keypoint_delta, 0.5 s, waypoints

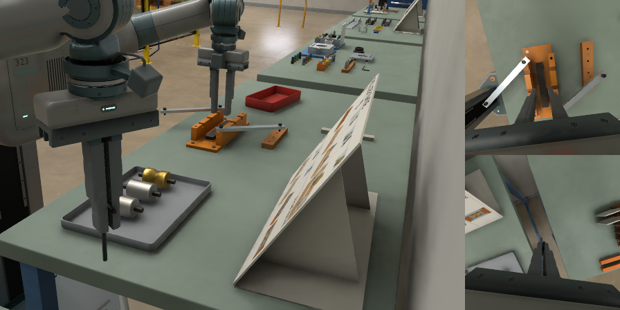R -143 311 508, 0 100 0, -77 0 -64, 4. L -12 391 1234, 0 100 0, 93 0 -36, 29. Base. Camera 467, 2 39 92, 100 -5 0

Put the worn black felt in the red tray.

R500500500497499498503499503 L500550500499501499499501500 B500500500
